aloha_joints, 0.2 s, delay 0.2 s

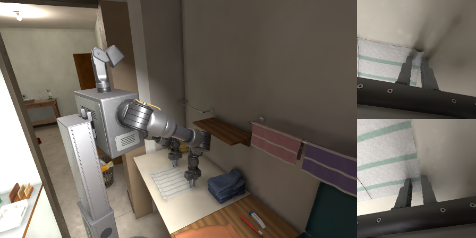R joints 58 16 -110 63 -51 -13 66, 474 -181 13, -3 3 -100, 95 -32 -4, 19. L joints 39 -11 -17 25 -6 -67 97, 566 90 13, -4 1 -100, 95 -32 -4, 19. Torso joints 927. Base. Camera -293 -867 874, 66 68 -33, 71 -71 -5
[0.676, -0.190, -0.295, 0.429, -0.108, -1.163, 1.690, 0.17, 1.010, 0.280, -1.914, 1.095, -0.889, -0.223, 1.146, 0.18, 0.927, 0.000, 0.000, 0.000]

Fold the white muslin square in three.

[0.642, -0.180, -0.300, 0.496, -0.115, -1.196, 1.697, 0.07, 1.003, 0.287, -1.912, 1.115, -0.885, -0.236, 1.153, 0.07, 0.927, 0.000, 0.000, 0.000]
